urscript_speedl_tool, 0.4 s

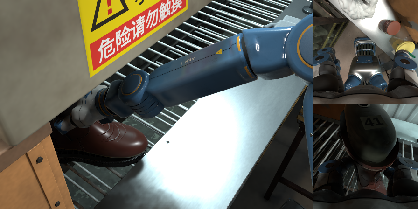R -186 524 498, -78 54 31, 36 -3 93, 53, tips 0 -33 116, 15 42 117, -16 43 118. L -217 354 -132, 0 100 0, -14 0 99, 115, tips 0 72 116, 15 -71 117, -15 -71 117. Camera 682, 2 71 71, 100 -2 0

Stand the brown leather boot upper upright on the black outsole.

speedl(in_tool([0.009, -0.001, 0.012, 0.09, 0.00, -0.06]), a=5) # right
rq_move(171) # right
set_thumb([0.000, 0.000, 0.000]) # right
set_index([0.000, 0.000, 0.000]) # right
set_middle([0.000, 0.000, 0.000]) # right
speedl(in_tool([0.000, 0.000, 0.000, 0.00, 0.00, 0.00]), a=5) # left
rq_move(0) # left
set_thumb([0.000, 0.000, 0.000]) # left
set_index([0.000, 0.000, 0.000]) # left
set_middle([0.000, 0.000, 0.000]) # left
